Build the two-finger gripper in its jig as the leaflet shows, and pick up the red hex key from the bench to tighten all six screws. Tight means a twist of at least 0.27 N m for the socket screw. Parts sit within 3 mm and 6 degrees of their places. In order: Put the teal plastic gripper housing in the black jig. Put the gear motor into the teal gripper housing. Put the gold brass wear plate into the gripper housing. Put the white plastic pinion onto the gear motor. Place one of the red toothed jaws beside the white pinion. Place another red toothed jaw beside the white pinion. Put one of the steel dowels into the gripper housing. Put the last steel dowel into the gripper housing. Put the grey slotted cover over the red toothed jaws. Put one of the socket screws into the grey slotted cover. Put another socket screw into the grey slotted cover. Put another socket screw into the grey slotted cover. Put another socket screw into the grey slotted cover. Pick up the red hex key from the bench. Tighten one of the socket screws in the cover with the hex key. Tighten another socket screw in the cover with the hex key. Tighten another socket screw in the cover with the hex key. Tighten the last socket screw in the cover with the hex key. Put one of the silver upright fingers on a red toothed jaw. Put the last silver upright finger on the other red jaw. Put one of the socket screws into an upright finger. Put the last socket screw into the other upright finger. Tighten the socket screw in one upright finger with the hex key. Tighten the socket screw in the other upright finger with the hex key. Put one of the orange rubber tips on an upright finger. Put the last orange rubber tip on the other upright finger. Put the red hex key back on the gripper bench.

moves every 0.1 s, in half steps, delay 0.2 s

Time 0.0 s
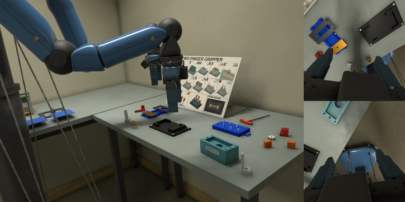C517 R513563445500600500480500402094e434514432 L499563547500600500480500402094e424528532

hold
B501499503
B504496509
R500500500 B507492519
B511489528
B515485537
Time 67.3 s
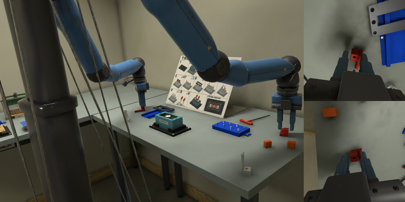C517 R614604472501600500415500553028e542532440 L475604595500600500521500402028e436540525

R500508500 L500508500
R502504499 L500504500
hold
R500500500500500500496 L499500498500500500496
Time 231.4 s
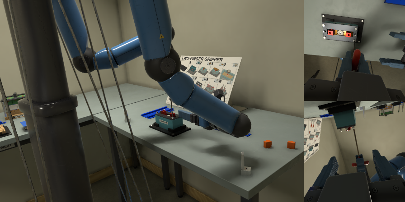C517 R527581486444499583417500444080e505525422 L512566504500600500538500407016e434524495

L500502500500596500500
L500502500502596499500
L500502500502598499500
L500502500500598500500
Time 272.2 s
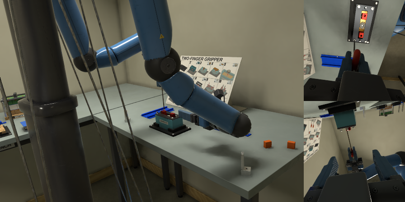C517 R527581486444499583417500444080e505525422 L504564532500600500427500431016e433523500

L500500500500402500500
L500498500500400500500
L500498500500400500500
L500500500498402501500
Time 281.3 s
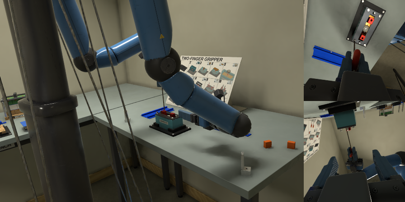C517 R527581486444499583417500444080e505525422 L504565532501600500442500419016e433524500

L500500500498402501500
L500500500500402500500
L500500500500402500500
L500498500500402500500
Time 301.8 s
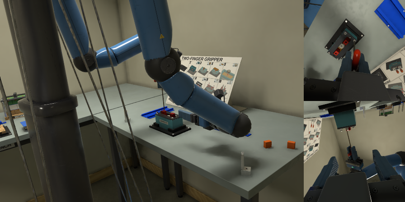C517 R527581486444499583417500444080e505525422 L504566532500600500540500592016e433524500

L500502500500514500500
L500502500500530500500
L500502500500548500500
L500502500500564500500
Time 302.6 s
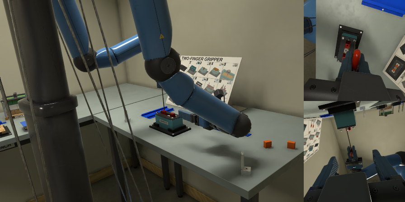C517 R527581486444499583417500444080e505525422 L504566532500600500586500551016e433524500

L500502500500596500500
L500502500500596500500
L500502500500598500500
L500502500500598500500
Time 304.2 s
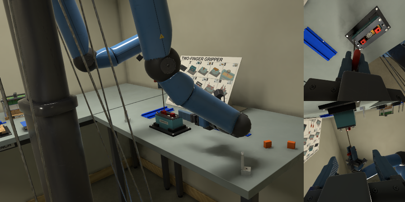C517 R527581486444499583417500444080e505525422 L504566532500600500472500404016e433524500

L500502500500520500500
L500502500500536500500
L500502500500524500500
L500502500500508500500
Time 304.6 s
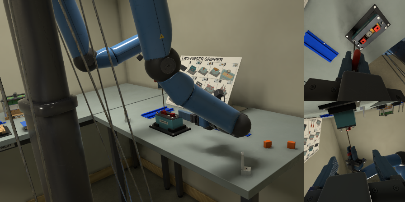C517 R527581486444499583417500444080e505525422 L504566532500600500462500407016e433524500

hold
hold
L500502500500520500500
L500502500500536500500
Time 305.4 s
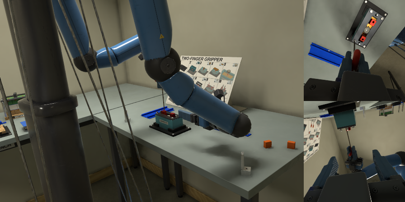C517 R527581486444499583417500444080e505525422 L504566532500600500441500419016e433523500

L500502500500536500500
L500502500500524500500
L500502500500508500500
hold
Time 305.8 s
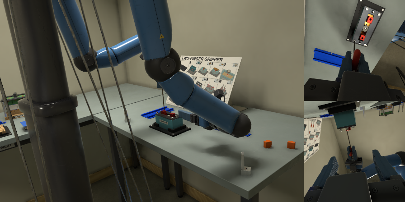C517 R527581486444499583417500444080e505525422 L504566532500600500429500430016e433523500

hold
L500502500502520499500
L500500500502536499500
L500500500500524500500
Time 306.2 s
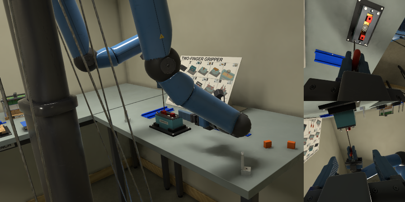C517 R527581486444499583417500444080e505525422 L505566532500600500426500433016e433523500

L500500500500508500500
hold
hold
L500502500500510500500
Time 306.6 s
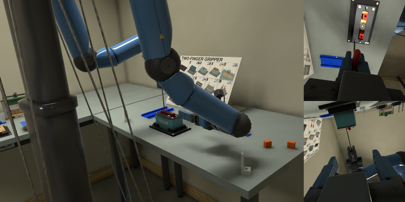C517 R527581486444499583417500444080e505525422 L504566532500600500417500445016e433524500

L498502501500518500500
L498502501500512500500
L500502500500504500500
hold
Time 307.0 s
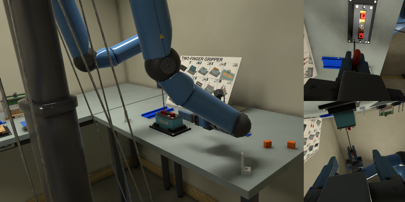C517 R527581486444499583417500444080e505525422 L504566532500600500413500451016e433524500

hold
L500502500500510500500
L500502500500518500500
L500502500500514500500
hold
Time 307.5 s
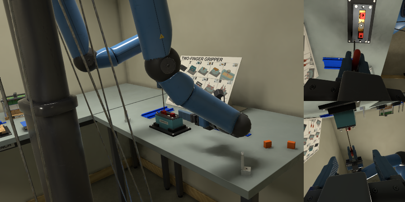C517 R527581486444499583417500444080e505525422 L504566532500600500411500455016e433524500

hold
L500502500500506500500
L500502500500510500500
hold
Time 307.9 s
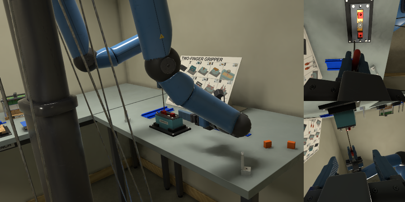C517 R527581486444499583417500444080e505525422 L504566532500600500408500460016e433524500

hold
L500502500500508500500
L500502500500512500500
hold
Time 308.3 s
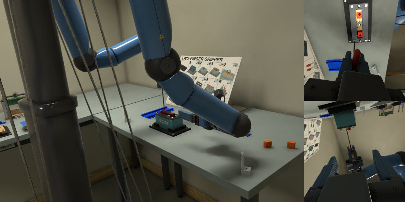C517 R527581486444499583417500444080e505525422 L504566532500600500407500463016e433524500

hold
L498502501500506500500
L498502501500510500500
hold
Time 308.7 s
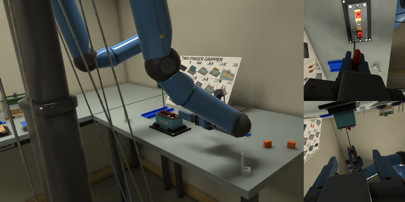C517 R527581486444499583417500444080e505525422 L505566532500600500405500468016e433524500

hold
L500502500500506500500
L500502500500510500500
hold
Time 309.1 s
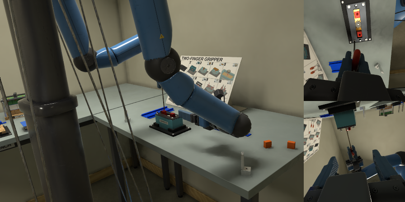C517 R527581486444499583417500444080e505525422 L504566532500600500404500471016e433524500

hold
L500502500500506500500
L500502500500510500500
hold
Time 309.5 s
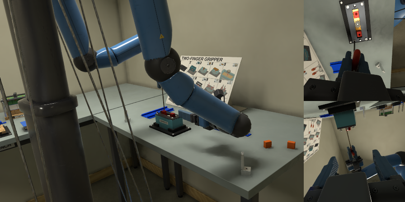C517 R527581486444499583417500444080e505525422 L504566532500600500403500475016e433524500

hold
L500502500500506500500
L500502500500508500500
L500502500500508500500
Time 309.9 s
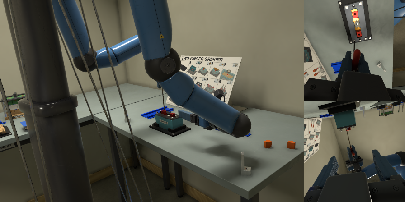C517 R527581486444499583417500444080e505525422 L505566532500600500402500478016e433524500

hold
hold
L500502500500504500500
L500502500500508500500
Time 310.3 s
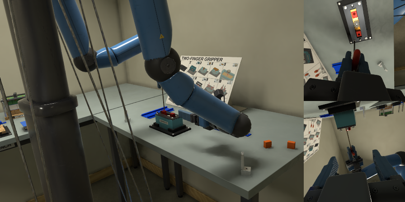C517 R527581486444499583417500444080e505525422 L505566532500600500402500481016e433524500

hold
hold
L500502500500506500500
L500502500500508500500
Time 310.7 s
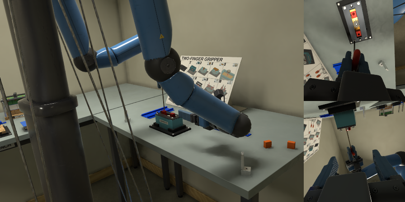C517 R527581486444499583417500444080e505525422 L505566532500600500401500483016e433523500

hold
hold
L500502500500516500500
L500500500500526500500
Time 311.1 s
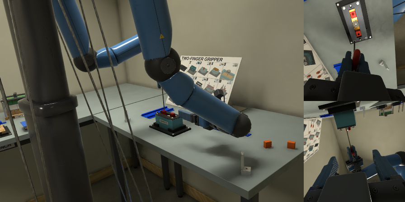C517 R527581486444499583417500444080e505525422 L505566532500600500401500485016e433523500

L500500500500518500500
L500500500500508500500
hold
hold
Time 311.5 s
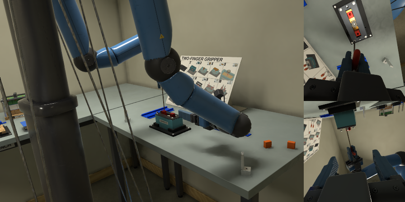C517 R527581486444499583417500444080e505525422 L505566532500600500400500495016e433524500

L499502498500514500500
L500502500500522500500
L498502501500518500500
hold
hold
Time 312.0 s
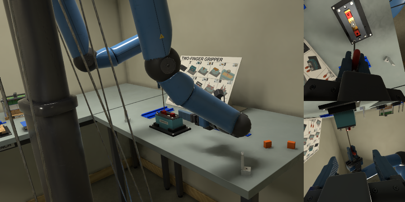C517 R527581486444499583417500444080e505525422 L505566532500600500400500501016e433523500

L500502500500492500500
L499500498500478500500
L499498498500484500500
L500494500
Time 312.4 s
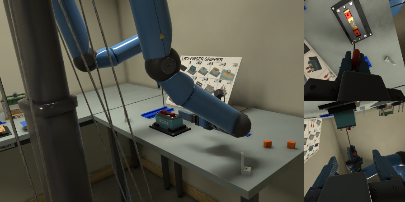C517 R527581486444499583417500444080e505525422 L504566532500600500400500500016e433524500

L500492500500498500500
L500490500500496500500
L500492500500486500500
L500492500500472500500
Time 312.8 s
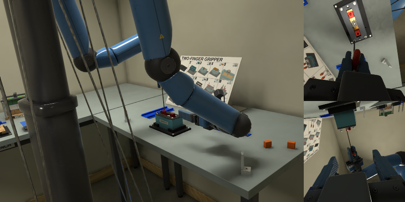C517 R527581486444499583417500444080e505525422 L504565532500600500400500492016e433524500

L499490498500452500500
L499486498500436500500
L497484500500420500500
L496486498498408501500
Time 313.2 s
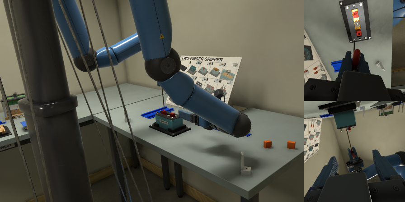C517 R527581486444499583417500444080e505525422 L504563532501600500404500470016e433523500

L495490497498404501500
L495492494500404500500
L492496494500404500500
L493496495498404501500
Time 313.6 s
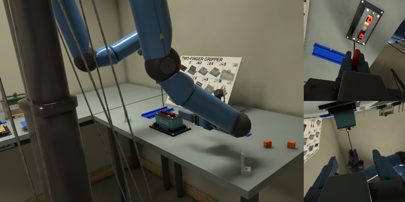C517 R527581486444499583417500444080e505525422 L503560532500600500452500412016e433524500

L493498495498402501500
L492500494500402500500
L491500492500404500500
L491498492500404500500
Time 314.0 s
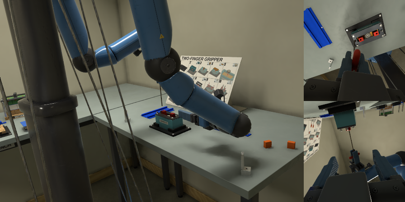C517 R527581486444499583417500444080e505525422 L502560530500600500524500403016e431524499

L491498495500402500500
L491500495500402500500
L492500494498404501500
L492500494498404501500
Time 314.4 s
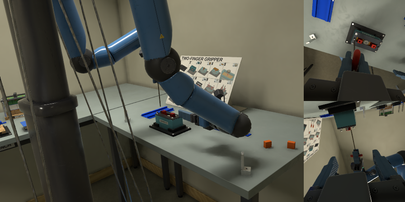C517 R527581486444499583417500444080e505525422 L500560529500600500578500438016e430524498

L492500494500402500500
L491500492500402500500
L492500494500404500500
L491502495500404500500
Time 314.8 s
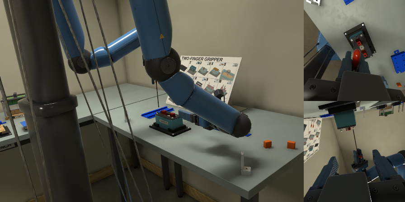C517 R527581486444499583417500444080e505525422 L498560528500600499600500507016e428524497

L492504496500402500500
L495506497500404500500
L497510497500410500500
L497512497500418500500
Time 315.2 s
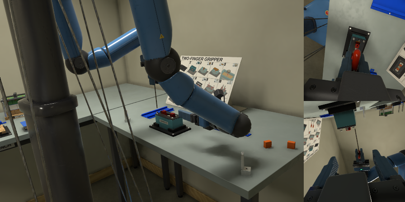C517 R527581486444499583417500444080e505525422 L496560526500600499568500573016e426525496

L499510498500430500500
L500508500500442500500
L500508500500456500500
L500506500500470500500
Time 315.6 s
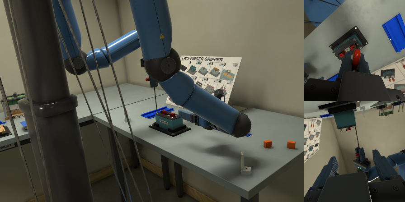C517 R527581486444499583417500444080e505525422 L496563526500600500507500600016e425525496

L500502500500486500500
hold
L500500500500500500500
hold
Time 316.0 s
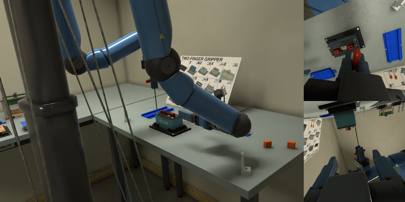C517 R527581486444499583417500444080e505525422 L496564526500600500488500599016e424525496

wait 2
L499500498
L497502500
hold
L500502500500502500500
L502502499500504500500
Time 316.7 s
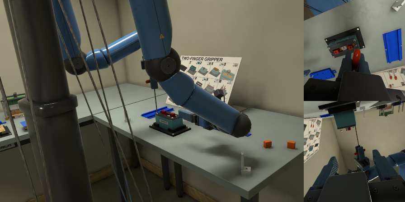C517 R527581486444499583417500444080e505525422 L496565526500600500488500599016e424525496

L500502500500508500500
L498502501500512500500
L498502501500514500500
L500502500500516500500
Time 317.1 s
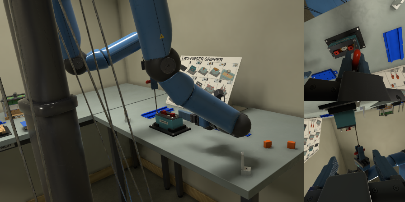C517 R527581486444499583417500444080e505525422 L496565526500600500493500600016e424525496

L500502500500518500500
L499504498500518500500
L499504498500512500500
hold
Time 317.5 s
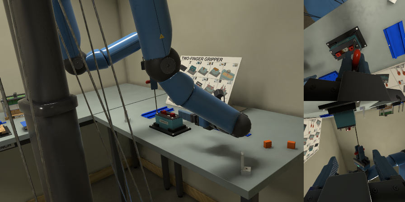C517 R527581486444499583417500444080e505525422 L496565526501600499507500600016e424525496

L500502500
hold
L500502500500502500500
L500502500500514500500
L500502500500530500500
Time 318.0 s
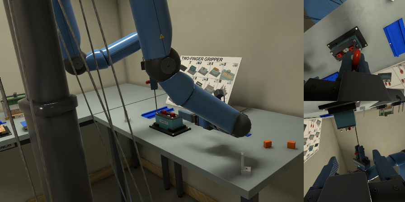C517 R527581486444499583417500444080e505525422 L496565526501600500509500600016e424525496

L500502500500548500500
L500502500500568500500
L500502500500586500500
L500502500500596500500
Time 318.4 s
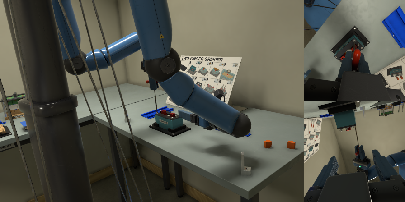C517 R527581486444499583417500444080e505525422 L496565526500600500537500593016e424525496

L500502500500602500500
L500502500500604500500
L500502500500602500500
L500502500500602500500
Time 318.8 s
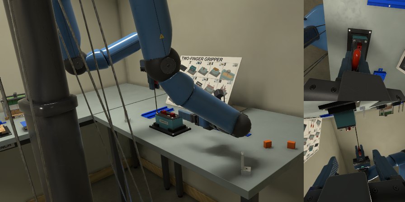C517 R527581486444499583417500444080e505525422 L496565526500600500594500534016e424525496

L498502501500604500500
L498502501500604500500
L500502500500602500500
L499502498500602500500
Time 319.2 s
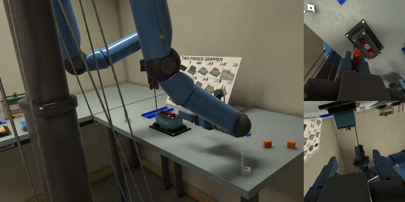C517 R527581486444499583417500444080e505525422 L496565526500600499594500467016e424525496

L499502498502604499500
L498502501500604500500
L500502500500604500500
L500502500500602500500
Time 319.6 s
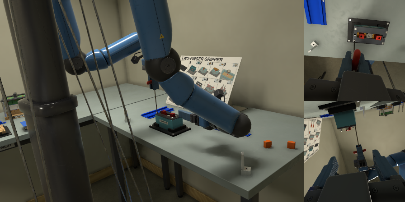C517 R527581486444499583417500444080e505525422 L496565526501600500534499406016e424525496

L500502500500602500500
L500502500500602500500
L499502498502602499500
L499502498502602499500
